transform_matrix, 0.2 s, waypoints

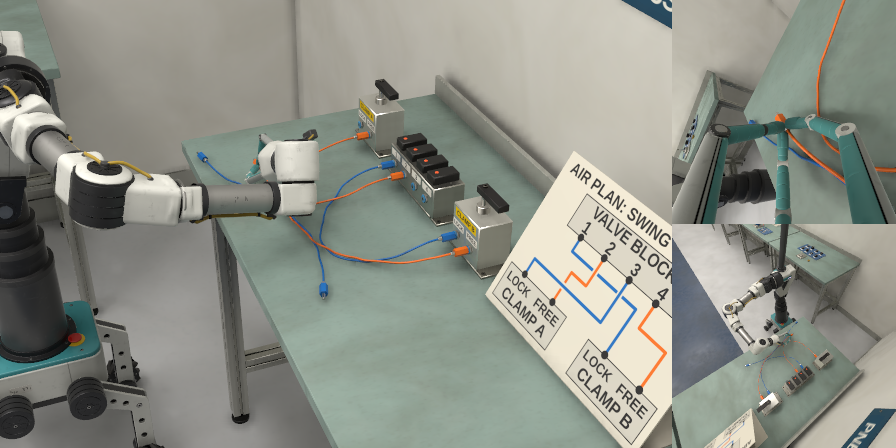R 527 -288 930, -1 86 -50, 0 -50 -86, 2, tips 0 -5 198, 9 3 199, -8 3 199. Base. Camera 63 -1983 1947, 29 78 -56, 93 -36 -1
matrix: 1.000 0.000 -0.007 0.527 0.006 -0.502 0.865 -0.288 -0.004 -0.865 -0.502 0.930; gripper: 0.002; thumb: 0.000 -0.005 0.198; index: 0.009 0.003 0.199; middle: -0.008 0.003 0.199
base: 0.000 0.000 0.000

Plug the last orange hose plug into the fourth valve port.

matrix: 0.999 -0.025 0.029 0.533 -0.038 -0.589 0.807 -0.296 -0.003 -0.808 -0.589 0.940; gripper: 0.000; thumb: 0.000 -0.002 0.197; index: 0.000 0.000 0.195; middle: 0.002 -0.001 0.196
base: 0.000 0.000 0.001
